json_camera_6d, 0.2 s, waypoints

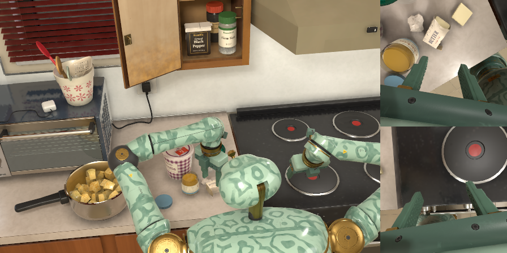R 368 153 1544, -6 45 89, 98 -16 14, 73. L 74 177 1591, 5 81 59, 71 39 -59, 52. Camera 1175, -4 -81 -59
{"right": {"position": [0.368, 0.153, 1.544], "rotation": [-0.201, -0.882, 0.426, 0.978, -0.155, 0.140], "gripper": 0.073}, "left": {"position": [0.074, 0.177, 1.591], "rotation": [0.708, -0.441, 0.552, 0.705, 0.388, -0.593], "gripper": 0.052}}

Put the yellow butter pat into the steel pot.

{"right": {"position": [0.368, 0.153, 1.545], "rotation": [-0.201, -0.882, 0.426, 0.978, -0.155, 0.141], "gripper": 0.073}, "left": {"position": [0.101, 0.175, 1.604], "rotation": [0.799, -0.382, 0.465, 0.600, 0.445, -0.665], "gripper": 0.048}}
